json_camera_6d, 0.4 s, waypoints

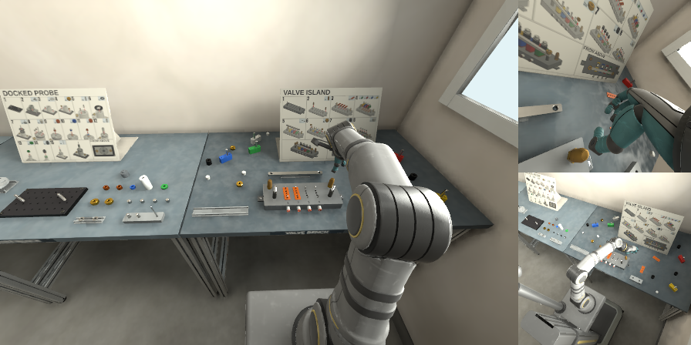R 290 -13 686, -1 73 69, 78 -42 46, 18, tips 13 18 91, 14 60 92, 5 37 62. Base. Camera 551, 0 -72 -69
{"arm": {"position": [0.290, -0.013, 0.686], "rotation": [-0.625, -0.540, 0.563, 0.780, -0.424, 0.460], "gripper": 0.018, "thumb": [0.013, 0.018, 0.091], "index": [0.014, 0.060, 0.092], "middle": [0.005, 0.037, 0.062]}, "base": [0.000, 0.000, 0.000]}

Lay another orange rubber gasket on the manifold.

{"arm": {"position": [0.416, -0.039, 0.745], "rotation": [-0.922, -0.271, 0.277, 0.388, -0.639, 0.664], "gripper": 0.018, "thumb": [0.013, 0.018, 0.091], "index": [0.014, 0.060, 0.091], "middle": [0.005, 0.037, 0.062]}, "base": [0.000, 0.000, 0.000]}
